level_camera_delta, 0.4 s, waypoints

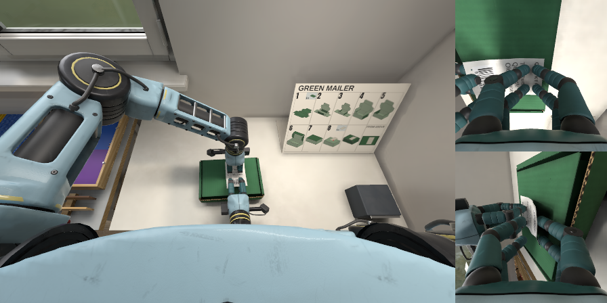R 28 590 180, -5 50 87, 3 87 -50, 15, tips 18 -15 131, 19 16 131, -19 20 131, -19 -15 131. L 24 604 262, 1 100 1, -5 -1 100, 2, tips 19 9 131, 19 -10 131, -19 -10 131, -19 10 131. Base. Head 0 62. Camera 1473, 0 88 47, 100 0 0

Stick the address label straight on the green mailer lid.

R500500500500500500499t500499500i500499500m500498501r500500500 L499507499499500500507t500505502i500499500m500500500r500501501 B500500500
